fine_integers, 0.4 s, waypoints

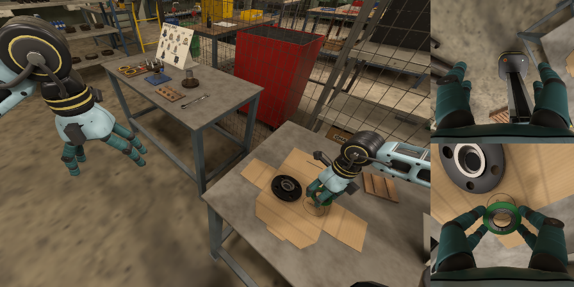R 349 -406 70, 0 0 -100, 20 -98 0, 51, tips 19 -34 131, 19 33 131, -19 34 131, -19 -34 131. L 419 165 292, 0 0 -100, 0 -100 0, 112, tips 19 66 131, 19 -66 131, -19 -66 131, -19 66 131. Base. Camera 134 -16 584, 70 -13 -70, -18 -98 0
34933,-40633,6987,31241,3195,49,5057,1913,-3357,13051,1857,3320,13084,-1857,3369,13081,-1857,-3382,13080,41913,16525,29171,-31405,2,37,11170,1857,6612,13103,1857,-6609,13103,-1857,-6609,13103,-1857,6616,13100,0,0,0

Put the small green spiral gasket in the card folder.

34890,-40409,6712,31300,3311,69,3579,1883,-2437,12912,1857,1748,12790,-1857,1795,12788,-1857,-1991,12826,41867,16540,29183,-31415,0,14,11170,1857,6612,13103,1857,-6609,13103,-1857,-6609,13104,-1857,6616,13100,-7,-2,1
